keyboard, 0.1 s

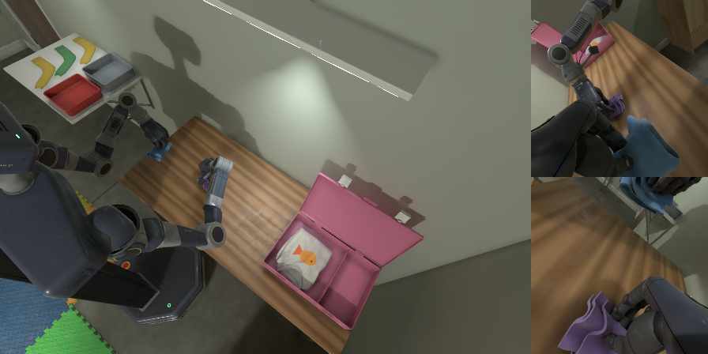R -221 1135 638, 0 100 0, -75 0 67, 12, tips 14 27 125, 21 53 126, 4 53 125, -13 49 122, -27 49 109. L -431 998 707, 0 100 0, -81 0 59, 9, tips 14 -27 125, 17 -50 125, 3 -51 127, -12 -48 122, -28 -49 109. Base. Camera 1161, 5 87 49, 100 -6 0

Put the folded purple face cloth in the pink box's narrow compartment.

R> d1 r5 x12 middle -1 -1 1 L> x9
